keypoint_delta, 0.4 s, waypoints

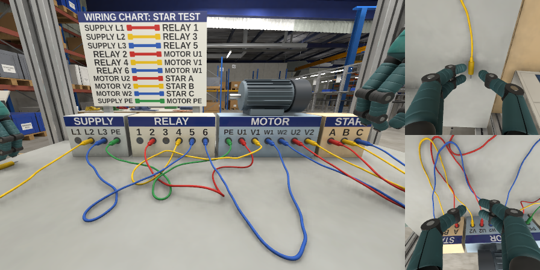R 311 37 242, 0 97 23, -100 0 1, 22, tips 0 -20 146, 12 19 147, -12 19 147. L -530 141 352, 0 100 -1, -100 0 -1, 22, tips 0 20 145, 12 -19 146, -12 -19 147. Base. Head 0 15. Camera 185, 0 26 97, 100 0 0

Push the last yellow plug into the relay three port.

R500500502505501497496501496t500499500i500500500m500500500 L502524497494500499503500498t500500499i500500500m500500500 B500500500
